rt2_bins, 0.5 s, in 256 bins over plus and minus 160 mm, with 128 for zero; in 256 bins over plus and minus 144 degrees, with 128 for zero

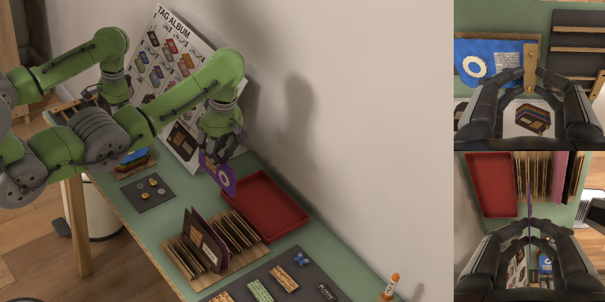R 603 -134 196, 0 0 -100, -100 -7 0, 0, tips 19 -6 146, 18 7 146, -18 7 146, -18 -6 146. L 504 223 62, 0 0 -100, -7 100 0, 15, tips 18 16 146, 18 -15 146, -18 -15 146, -18 15 146. Base. Camera -11 -1001 1239, 43 58 -70, 84 -53 8

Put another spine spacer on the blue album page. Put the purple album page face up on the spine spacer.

0 128 128 128 128 128 128 255 128 128 128 128 128 128 128 128 128 128 128 128 128 128 122 128 128 128 255 128 130 129 128 124 130 128 124 130 128 132 130 128 128 128
